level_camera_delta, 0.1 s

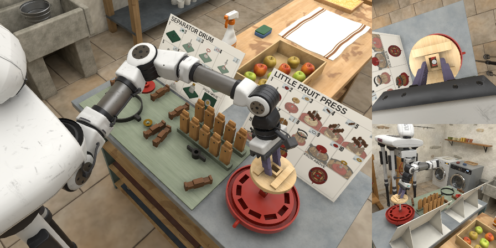R 263 712 458, 27 92 -28, -73 1 -69, 32. Base. Camera 931, 1 75 66, 100 -2 0

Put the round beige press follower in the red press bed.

R500521500500500500469 B500500500
